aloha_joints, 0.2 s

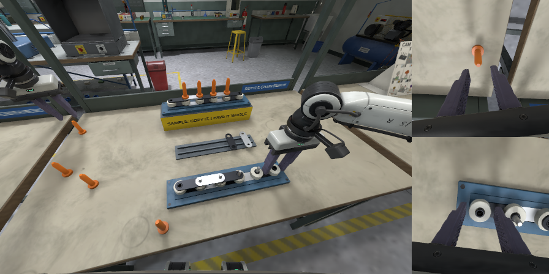R joints 92 56 -93 119 -90 88 -129, 395 -230 43, 0 0 -100, -20 98 0, 51. L joints 92 50 -81 38 79 -83 13, 610 580 101, 23 11 -97, -43 90 0, 38. Torso joints 332. Base. Camera 150 0 452, 69 0 -72, 0 -100 0
[1.599, 0.876, -1.409, 0.665, 1.377, -1.445, 0.231, 0.30, 1.598, 0.977, -1.619, 2.071, -1.568, 1.543, -2.252, 0.40, 0.332, 0.000, 0.000, 0.000]

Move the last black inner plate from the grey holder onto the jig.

[1.599, 0.876, -1.409, 0.665, 1.377, -1.445, 0.231, 0.30, 1.602, 0.979, -1.616, 2.071, -1.564, 1.547, -2.253, 0.40, 0.332, 0.000, 0.000, 0.000]
